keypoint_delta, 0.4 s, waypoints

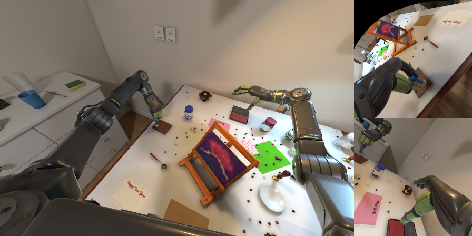R 355 425 504, -35 87 35, -63 -50 59, 96, tips 15 -12 123, 21 106 124, 4 106 125, -13 107 122, -28 104 102. L -125 502 455, -1 100 0, -69 0 73, 6, tips 15 -37 124, 24 -57 125, 6 -58 125, -10 -43 56, -22 -41 51. Base. Head 10 48. Camera 592, 0 74 67, 100 0 0

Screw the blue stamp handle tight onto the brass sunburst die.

R500500500t500500500r500500500 L499503499491500509507500492t500508500i500492500m500492500r500500501l500500501 B500500500 E500500
